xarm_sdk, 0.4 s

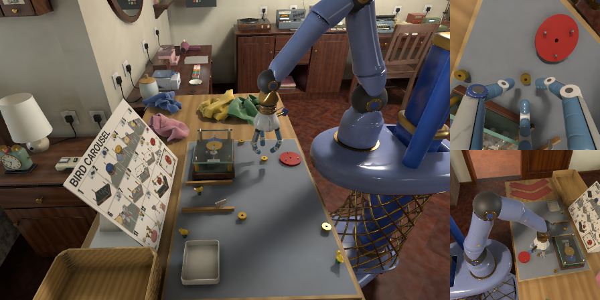R 411 39 71, 0 0 -100, -10 99 0, 41, tips 0 -29 147, 24 14 147, -25 14 147. Base. Camera 556 849 648, 0 -81 -58, -100 2 -3
arm.set_servo_cartesian([411.4, 38.5, 70.7, -180.0, -0.1, -174.3])
arm.set_gripper_position(247)
arm.move_thumb(0.0, -28.7, 146.8)
arm.move_index(24.5, 14.3, 147.0)
arm.move_middle(-25.1, 14.5, 146.7)
base.move(0.0, 0.0, 0.0)

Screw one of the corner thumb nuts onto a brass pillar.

arm.set_servo_cartesian([410.5, 39.2, 59.5, -180.0, -0.2, -174.3])
arm.set_gripper_position(249)
arm.move_thumb(0.0, -28.7, 146.9)
arm.move_index(24.8, 14.5, 147.1)
arm.move_middle(-24.8, 14.9, 146.9)
base.move(0.0, -0.1, 0.0)
